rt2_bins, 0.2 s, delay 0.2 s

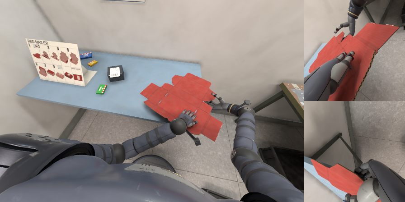R 664 -289 817, 60 78 18, 11 14 -98, 44, tips 15 17 124, 21 77 125, 4 77 125, -12 78 122, -27 79 109. L 406 -120 782, 9 2 -100, -84 54 -7, 30, tips 55 -104 74, 27 -143 96, 4 -153 102, -18 -145 97, -40 -123 85. Base. Camera 118 19 1406, 56 14 -82, 24 -97 0

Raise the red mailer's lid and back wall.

0 127 128 135 124 118 130 137 128 128 128 128 128 128 128 128 128 128 128 128 128 128 128 128 128 128 128 128 128 215 128 128 128 128 128 128 128 128 128 128 128 128 128 128 128 128 128 128
